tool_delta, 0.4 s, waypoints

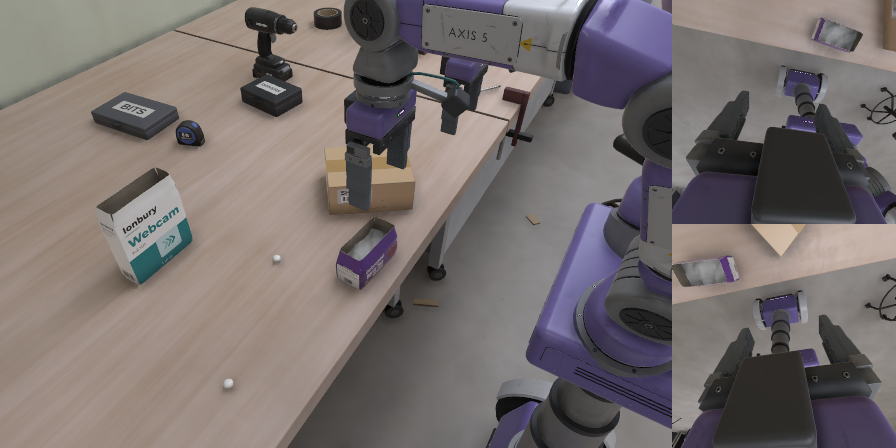R 228 502 850, 0 100 0, 54 0 84, 94. L 49 414 541, 0 100 0, 54 0 84, 94. Camera 788, -2 68 73, 100 2 0

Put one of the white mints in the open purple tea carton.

R494508499 L505492509499501500492
